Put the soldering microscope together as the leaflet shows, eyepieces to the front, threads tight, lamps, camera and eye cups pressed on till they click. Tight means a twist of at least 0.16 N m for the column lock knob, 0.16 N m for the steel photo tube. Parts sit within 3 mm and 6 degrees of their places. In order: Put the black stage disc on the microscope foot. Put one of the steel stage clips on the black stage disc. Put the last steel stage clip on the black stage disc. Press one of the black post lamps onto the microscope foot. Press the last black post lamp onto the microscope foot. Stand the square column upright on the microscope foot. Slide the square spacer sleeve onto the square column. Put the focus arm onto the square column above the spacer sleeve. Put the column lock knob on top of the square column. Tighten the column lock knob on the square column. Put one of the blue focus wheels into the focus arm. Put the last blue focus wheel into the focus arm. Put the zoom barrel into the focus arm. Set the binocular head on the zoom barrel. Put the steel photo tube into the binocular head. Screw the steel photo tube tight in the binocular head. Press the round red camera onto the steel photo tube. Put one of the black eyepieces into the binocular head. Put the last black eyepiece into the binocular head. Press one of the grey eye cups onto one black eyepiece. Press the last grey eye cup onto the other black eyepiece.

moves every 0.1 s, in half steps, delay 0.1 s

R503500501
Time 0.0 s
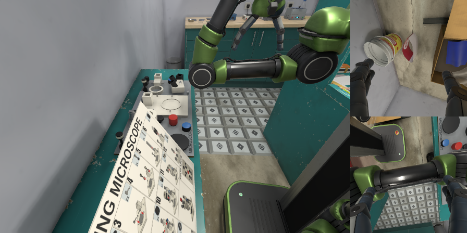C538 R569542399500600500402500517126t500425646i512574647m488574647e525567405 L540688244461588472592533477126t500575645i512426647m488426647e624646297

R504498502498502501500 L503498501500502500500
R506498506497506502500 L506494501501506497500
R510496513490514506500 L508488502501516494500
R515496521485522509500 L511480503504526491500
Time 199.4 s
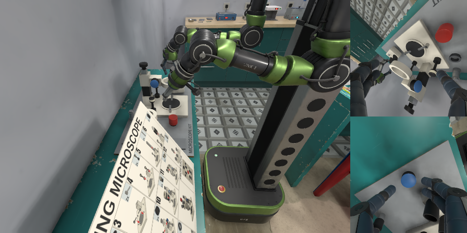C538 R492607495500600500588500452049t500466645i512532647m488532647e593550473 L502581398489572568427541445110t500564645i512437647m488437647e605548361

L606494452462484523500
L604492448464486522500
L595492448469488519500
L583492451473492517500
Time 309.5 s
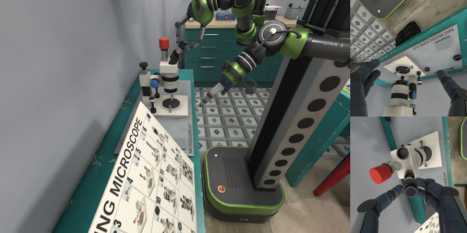C538 R507543416449586504583550477020t500482644i512519646m488520646e590550470 L533580380464587534431500427109t500564645i512437647m488437647e640526332

R494510505497500495500
R492514506497498493500
R492514506496498491500
R492514506
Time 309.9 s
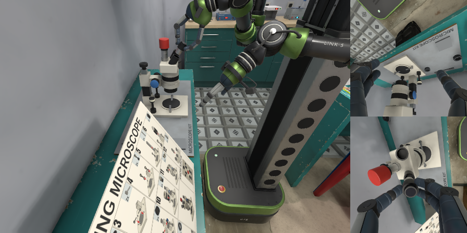C538 R506544417451587503584548476020t500482644i512519646m488520646e590550470 L533580380464587534431500427109t500564645i512437647m488437647e640526332

R491514504
R490518502
R487520502
R487522504
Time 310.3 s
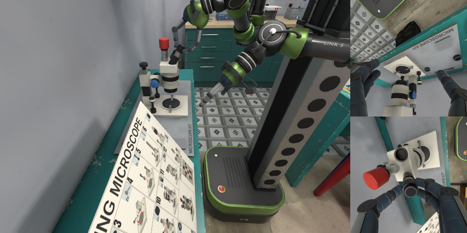C538 R504547417454589501586545476020t500482644i512519646m488520646e590550470 L533580380464587534431500427109t500564645i512437647m488437647e640526332

R487522504
R488520503
R491514504t500516494i500483493m500482493
R495508503
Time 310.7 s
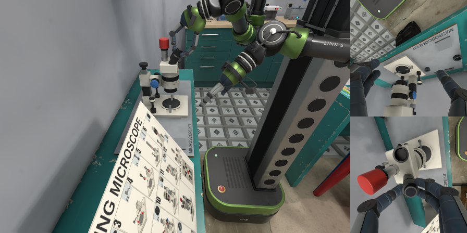C538 R502550418454589501586545476020t500482644i512519646m488520646e591550471 L533580380464587534431500427109t500564645i512437647m488437647e640526332

hold
hold
hold
Rt500513496i500487496m500487496
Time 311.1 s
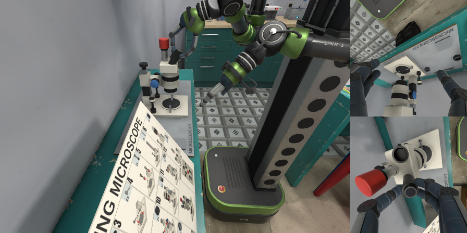C538 R502551418454589501586545476020t500482644i512519646m488519646e591550471 L533580380464587534431500427109t500564645i512437647m488437647e640526332

R499502503t500504499i500496499m500495499
Rt500499500i500501500m500501500
Rt500498500i500502500m500502500
Rt500497500i500503500m500503500
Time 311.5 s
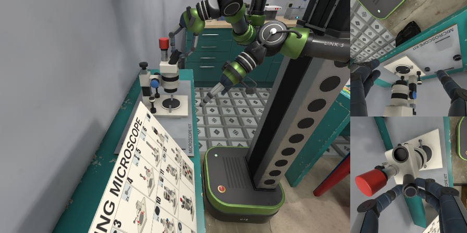C538 R502551418454589501586545476022t500481645i512520646m488521646e591550471 L533580380464587534431500427109t500564645i512437647m488437647e640526332

Rt500496500i500504500m500504500
Rt500493500i500506500m500506500
hold
R503498501t500496501m500503500
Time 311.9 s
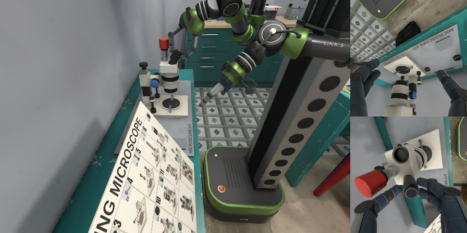C538 R501551418454589501586545476032t500476645i512524646m488525646e591550472 L533580380464587534431500427109t500564645i512437647m488437647e640526332

Rt500498501
hold
Rt500499500
hold
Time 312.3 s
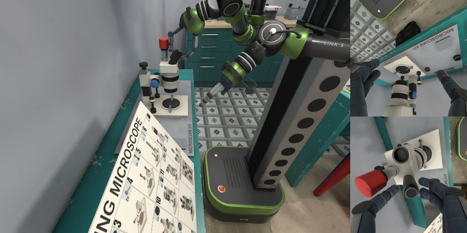C538 R502551418454589501586545476039t500472646i512527646m488528647e591550472 L533580380464587534431500427109t500564645i512437647m488437647e640526332

R504492500
R512482501
R521466508502502499500
R529452519503506496500
R520446550503514492500
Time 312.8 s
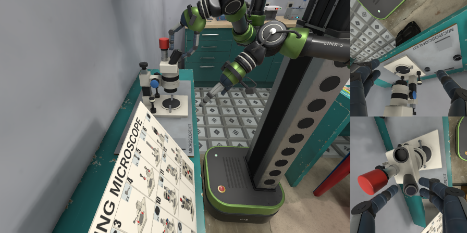C538 R503549418454589502586545476040t500471645i512527646m488528647e591550471 L533580380464587534431500427109t500564645i512437647m488437647e640526332

R499454582504522485500
R470474605504526480500
R446498614503526479500
R429522616500522478500
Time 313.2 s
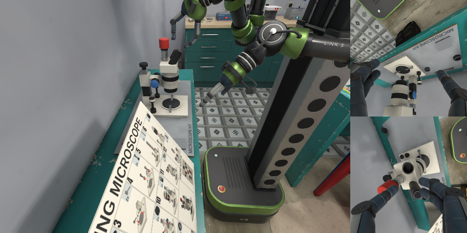C538 R504542428460591507586540469040t500471645i512527646m488528647e588550469 L533580380464587534431500427109t500564645i512437647m488437647e640526332

R421540613499518480500
R418554608498514481500
R419566600497512484500
R421576595497510484500
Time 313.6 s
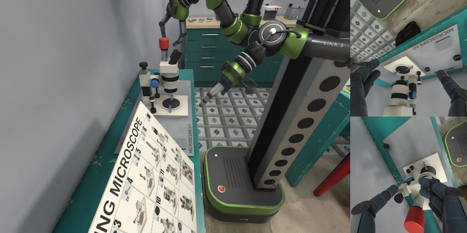C538 R492547446472595511586530459040t500471645i512527646m488528647e583550468 L533580380464587534431500427109t500564645i512437647m488437647e640526332

R423586590495510485500
R424596587496510487500
R427600584494508487500
R429604583494508487500
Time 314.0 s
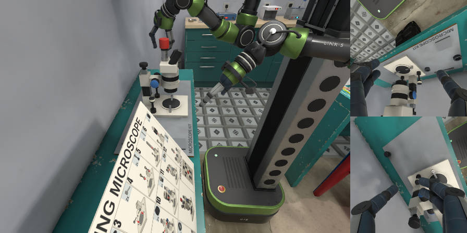C538 R480560460482598510586521454040t500471645i512527646m488528647e578549469 L533580381464587534431500427109t500564645i512437647m488437647e640526332

R431604584494508487500
R433606583493508490500
R438606583493506490500
R441602581493506490500
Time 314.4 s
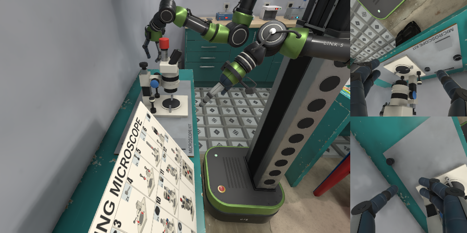C538 R469576473490599507586512450040t500471645i512527646m488528647e571548471 L533580381464587534431500427109t500564645i512437647m488437647e640526332

R444596578495506489500
R450586568496504491500
R457576558495504494500
R465564548496502495500
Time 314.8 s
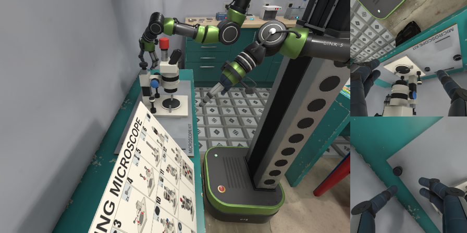C538 R460592486497600504584505447040t500471645i512527646m488528647e562545474 L532580381464587534431500427109t500564645i512437647m488437647e640526332

R473552537496502495500
R483538526496502497500
R490526516
hold
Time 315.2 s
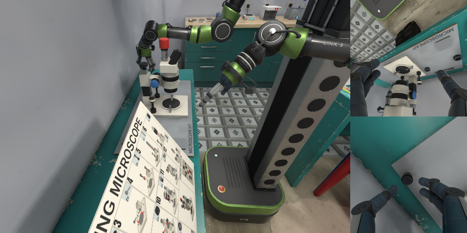C538 R455601492500600501584501445040t500471645i512527646m488528647e556543476 L532580381464587534431500427109t500564645i512437647m488437647e640526332

hold
R501502502500500500500
hold
hold
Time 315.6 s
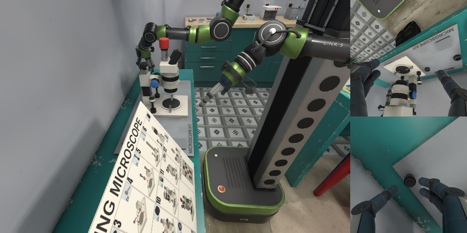C538 R454603493500600500584500445040t500471645i512527646m488528647e555542477 L533580381464587534431500427109t500564645i512437647m488437647e640526332

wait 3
R502498499
hold
hold
R502506495
R501518493
R500532491
R500540491
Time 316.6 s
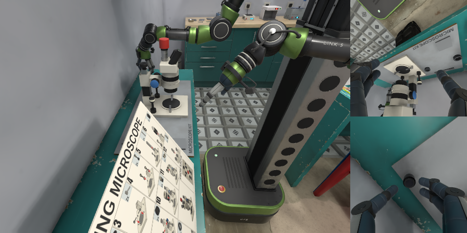C538 R454604493500600500583500445040t500471645i512527646m488528647e554542476 L533580381464587534431500427109t500564645i512437647m488437647e640526332

R499538494
R501534497
R502524499
R502516499
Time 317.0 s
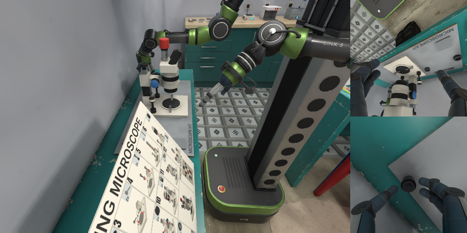C538 R454611492500600500584500445040t500471645i512527646m488528647e553542476 L532580381464587534431500427109t500564645i512437647m488437647e640526332

R502508499
hold
hold
hold
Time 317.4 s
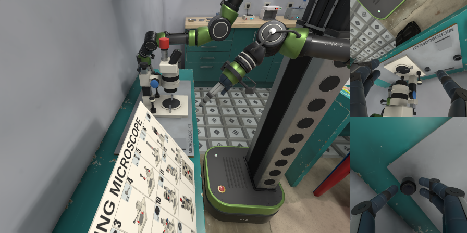C538 R454612492500600500584500445040t500471645i512527646m488528647e553542476 L533580381464587534431500427109t500564645i512437647m488437647e640526332

R502500504
R503502505498500501500
hold
hold
hold
